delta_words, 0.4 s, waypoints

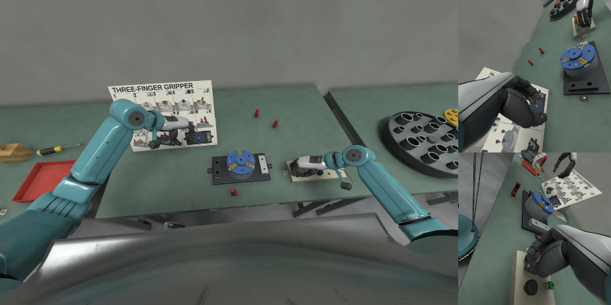R 298 602 268, 0 100 0, -90 0 43, 15, tips 15 31 124, 24 62 126, 6 61 125. L -173 479 357, 0 100 0, -71 0 -70, 30, tips 15 -24 124, 24 -70 125, 6 -69 125. Base. Camera 650, 0 85 53, 100 0 0

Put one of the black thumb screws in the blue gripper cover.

R up 7 close 15t502515496i498492498m500494497 L right 0t500500500i500500500m500499500
